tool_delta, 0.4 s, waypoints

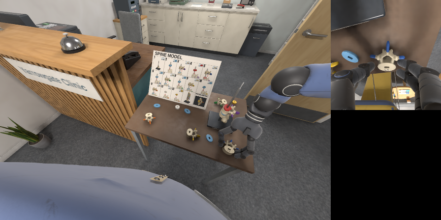R 314 543 197, -25 91 -34, 81 0 -59, 57, tips 0 -40 177, 15 39 178, -15 39 178. Base. Camera 575, 0 78 63, 100 1 0

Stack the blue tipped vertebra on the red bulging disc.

R501500502500500500490t500505500i500495500m500495500 B500500500
